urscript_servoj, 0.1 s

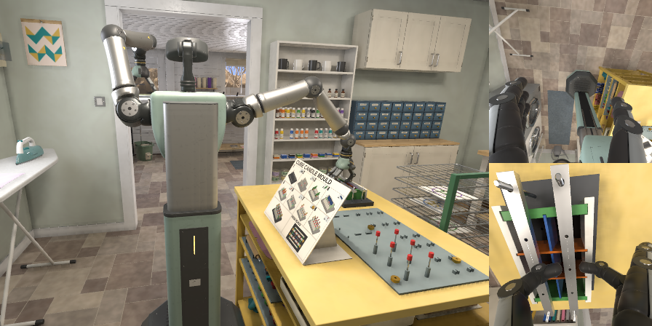R joints 17 117 -95 78 -13 36 -10, 71 -811 928, 4 -2 -100, 1 100 -2, 24, tips 0 -21 130, 23 100 132, 0 20 131, -23 103 129. L joints 159 15 -145 83 -83 66 -143, 508 226 1361, 0 0 -100, 0 -100 0, 126, tips 0 76 145, 23 -74 147, 0 -74 147, -23 -74 147. Torso joints 785. Base. Camera -1247 66 1432, 94 -23 -26, -24 -97 3
servoj([0.2995, 2.0382, -1.6564, 1.3681, -0.2290, 0.6279, -0.1669]) # right
rq_move(207) # right
set_thumb([0.000, -0.021, 0.130]) # right
set_index([0.023, 0.100, 0.132]) # right
set_middle([0.000, 0.020, 0.131]) # right
set_ring([-0.023, 0.103, 0.129]) # right
servoj([2.7794, 0.2565, -2.5350, 1.4480, -1.4562, 1.1594, -2.4934]) # left
rq_move(0) # left
set_thumb([0.000, 0.076, 0.145]) # left
set_index([0.023, -0.074, 0.147]) # left
set_middle([0.000, -0.074, 0.147]) # left
set_ring([-0.023, -0.074, 0.147]) # left
set_torso([0.785])
set_base([0.000, 0.000, 0.0000])

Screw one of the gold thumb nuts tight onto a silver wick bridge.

servoj([0.2846, 2.0877, -1.6324, 1.3929, -0.2439, 0.6523, -0.1728]) # right
set_thumb([0.000, -0.022, 0.129]) # right
set_index([0.023, 0.104, 0.128]) # right
servoj([2.7798, 0.2575, -2.5351, 1.4487, -1.4561, 1.1590, -2.4935]) # left
set_base([0.000, 0.000, 0.0001])
